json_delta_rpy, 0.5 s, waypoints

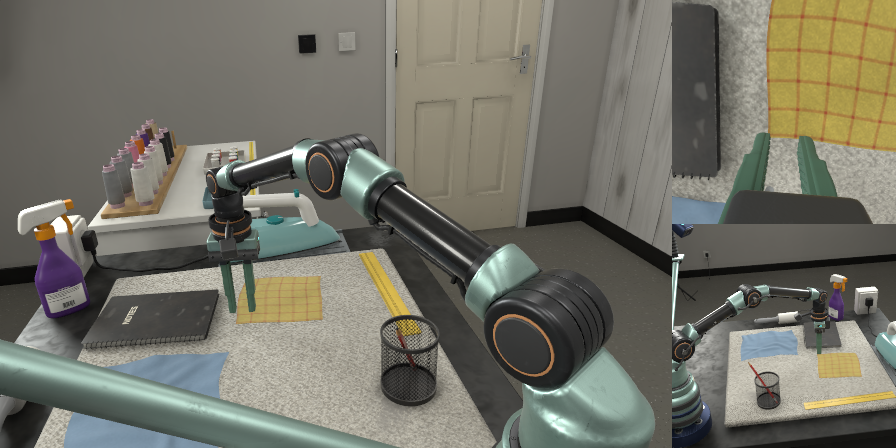R 499 292 819, 0 0 -100, -12 -99 0, 22. Camera -256 231 1293, 90 -14 -40, -17 -99 -4

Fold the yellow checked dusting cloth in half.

{"arm": {"position": {"x": 2.0, "y": -0.4, "z": -25.3}, "rotation": {"roll": 0.1, "pitch": -0.1, "yaw": -1.1}}}
